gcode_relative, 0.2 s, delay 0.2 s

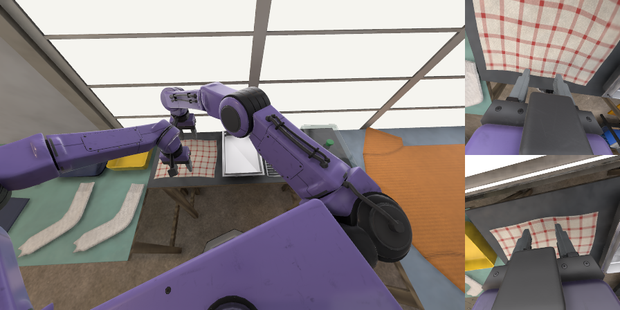R 626 -28 46, 0 0 -100, -37 -93 0, 50. L 472 38 46, 0 0 -100, -37 -93 0, 50. Camera 114 -28 614, 49 -22 -84, -40 -92 0

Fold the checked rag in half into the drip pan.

T1 G91 G1 X0.3 Y0.0 Z-0.3
